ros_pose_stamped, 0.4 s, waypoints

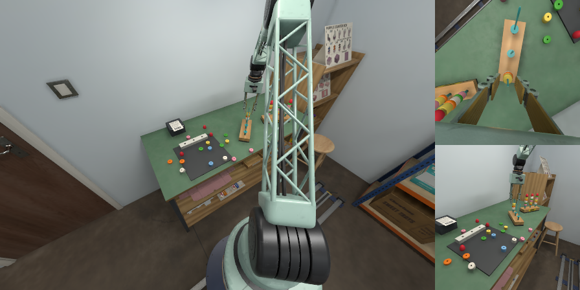R 745 -567 153, 0 0 -100, 71 71 0, 46. Camera 48 167 785, 59 -37 -72, -54 -84 0
pose: {position: {x: 0.7455, y: -0.5674, z: 0.1530}, orientation: {x: 0.383, y: 0.924, z: 0.000, w: 0.000}}
gripper: {position: 0.0459}

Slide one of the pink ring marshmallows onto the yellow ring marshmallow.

pose: {position: {x: 0.7468, y: -0.5629, z: 0.2222}, orientation: {x: 0.383, y: 0.924, z: 0.000, w: 0.000}}
